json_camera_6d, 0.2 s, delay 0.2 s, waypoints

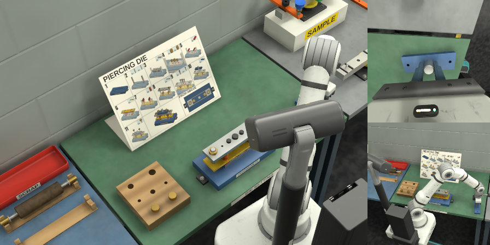R 493 -71 2023, 5 64 77, 72 51 -47, 25. Base. Camera 1556, -5 -65 -76
{"arm": {"position": [0.493, -0.071, 2.023], "rotation": [0.688, -0.577, 0.441, 0.724, 0.505, -0.469], "gripper": 0.025}, "base": [0.000, 0.000, 0.000]}

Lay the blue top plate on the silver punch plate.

{"arm": {"position": [0.493, -0.076, 2.018], "rotation": [0.688, -0.576, 0.443, 0.724, 0.501, -0.473], "gripper": 0.017}, "base": [0.000, 0.000, 0.000]}
